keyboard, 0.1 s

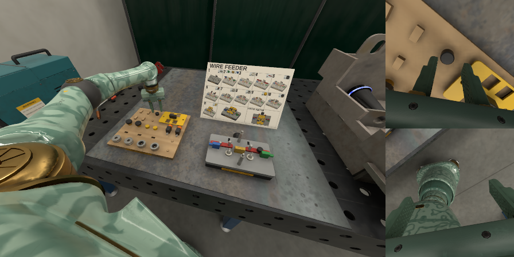R 306 160 15, 0 100 0, 82 0 -57, 110. L -203 433 600, 0 100 0, 98 0 19, 36. Base. Head 35 44. Camera 493, 0 70 72, 100 0 0

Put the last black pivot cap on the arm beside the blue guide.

L> a1 f1
